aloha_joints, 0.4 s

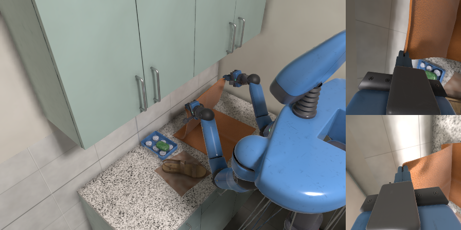R joints 35 26 104 27 -67 65, 661 -509 1222, 92 -13 -37, -38 0 -93, 3. L joints -35 29 98 -13 -61 -70, 664 -142 1213, 85 -35 -39, -42 1 -91, 3. Torso joints 776. Camera -166 847 2271, 52 -54 -66, -74 -68 -3
[-0.614, 0.500, 1.714, -0.229, -1.066, -1.216, 0.03, 0.613, 0.452, 1.813, 0.479, -1.163, 1.130, 0.03, 0.776]

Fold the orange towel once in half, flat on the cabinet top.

[-0.691, 0.394, 1.810, -0.230, -1.285, -1.099, 0.00, 0.709, 0.334, 1.902, 0.495, -1.383, 1.047, 0.01, 0.776]
